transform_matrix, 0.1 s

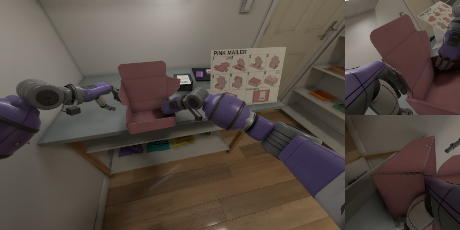R 638 -91 800, 69 -7 -72, 1 100 -9, 3, tips 15 35 124, 20 53 125, 4 54 124, -12 53 122. L 608 147 910, 26 -22 -94, -71 61 -35, 30, tips 15 -24 125, 20 -69 126, 4 -69 125, -12 -70 121. Base. Head -11 46. Camera 186 -16 1230, 69 -14 -72, -20 -98 0
right matrix: -0.723 0.005 0.691 0.638 -0.061 0.996 -0.072 -0.091 -0.688 -0.094 -0.719 0.800; gripper: 0.003; thumb: 0.015 0.035 0.124; index: 0.020 0.053 0.125; middle: 0.004 0.054 0.124; ring: -0.012 0.053 0.122
left matrix: -0.653 -0.711 0.263 0.608 -0.758 0.613 -0.224 0.147 -0.002 -0.345 -0.938 0.910; gripper: 0.030; thumb: 0.015 -0.024 0.125; index: 0.020 -0.069 0.126; middle: 0.004 -0.069 0.125; ring: -0.012 -0.070 0.121
base: 0.000 0.000 0.000
head: -0.200 0.798

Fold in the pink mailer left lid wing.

right matrix: -0.727 0.021 0.687 0.639 -0.062 0.993 -0.097 -0.094 -0.684 -0.113 -0.721 0.787; gripper: 0.000; thumb: 0.020 0.067 0.108; index: 0.019 0.034 0.116; middle: 0.004 0.046 0.120; ring: -0.012 0.048 0.120
left matrix: -0.603 -0.741 0.294 0.607 -0.798 0.560 -0.223 0.111 0.001 -0.369 -0.929 0.913; thumb: 0.015 -0.024 0.124; index: 0.021 -0.069 0.126; ring: -0.012 -0.069 0.121
